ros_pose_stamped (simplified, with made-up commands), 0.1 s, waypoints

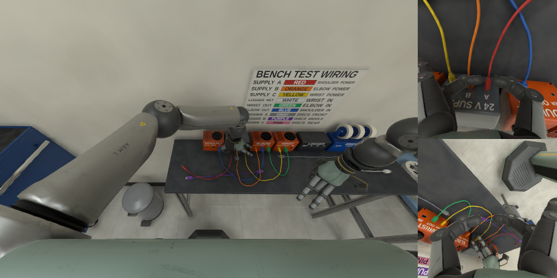R 347 -400 165, 5 16 -98, -80 59 6, 19, tips 0 -19 129, 23 103 129, 0 17 130, -23 103 129. L 566 -133 44, 15 -6 -99, 2 100 -6, 16, tips 0 18 129, 23 -102 130, 0 -16 130, -23 -103 129. Base. Head 0 51. Camera 131 -4 703, 63 0 -78, 0 -100 0
right_pose: {position: {x: 0.3474, y: -0.4005, z: 0.1647}, orientation: {x: -0.448, y: 0.890, z: 0.062, w: 0.060}}
right_gripper: {position: 0.0185}
right_thumb: {thumb_x: 0.0000, thumb_y: -0.0191, thumb_z: 0.1290}
right_index: {index_x: 0.0230, index_y: 0.1028, index_z: 0.1291}
right_middle: {middle_x: 0.0000, middle_y: 0.0172, middle_z: 0.1305}
right_ring: {ring_x: -0.0230, ring_y: 0.1031, ring_z: 0.1288}
left_pose: {position: {x: 0.5659, y: -0.1332, z: 0.0439}, orientation: {x: 0.010, y: 0.997, z: -0.030, w: 0.075}}
left_gripper: {position: 0.0165}
left_thumb: {thumb_x: 0.0000, thumb_y: 0.0178, thumb_z: 0.1289}
left_index: {index_x: 0.0230, index_y: -0.1017, index_z: 0.1300}
left_middle: {middle_x: 0.0000, middle_y: -0.0163, middle_z: 0.1301}
left_ring: {ring_x: -0.0230, ring_y: -0.1032, ring_z: 0.1287}
base: {forward: 0.0000, left: 0.0000, turn_left: 0.000}
head: {pan: 0.002, tilt: 0.890}

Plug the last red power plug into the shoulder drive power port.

right_pose: {position: {x: 0.3501, y: -0.3870, z: 0.1626}, orientation: {x: -0.447, y: 0.890, z: 0.064, w: 0.061}}
right_gripper: {position: 0.0187}
right_thumb: {thumb_x: 0.0000, thumb_y: -0.0192, thumb_z: 0.1289}
right_index: {index_x: 0.0230, index_y: 0.1026, index_z: 0.1293}
right_middle: {middle_x: 0.0000, middle_y: 0.0173, middle_z: 0.1304}
right_ring: {ring_x: -0.0230, ring_y: 0.1024, ring_z: 0.1295}
left_pose: {position: {x: 0.5226, y: -0.0950, z: 0.0881}, orientation: {x: 0.079, y: 0.992, z: -0.034, w: 0.089}}
left_gripper: {position: 0.0166}
left_thumb: {thumb_x: 0.0000, thumb_y: 0.0181, thumb_z: 0.1290}
left_index: {index_x: 0.0230, index_y: -0.1025, index_z: 0.1294}
left_middle: {middle_x: 0.0000, middle_y: -0.0162, middle_z: 0.1302}
left_ring: {ring_x: -0.0230, ring_y: -0.1032, ring_z: 0.1286}
base: {forward: 0.0001, left: 0.0008, turn_left: 0.000}
head: {pan: 0.012, tilt: 0.871}
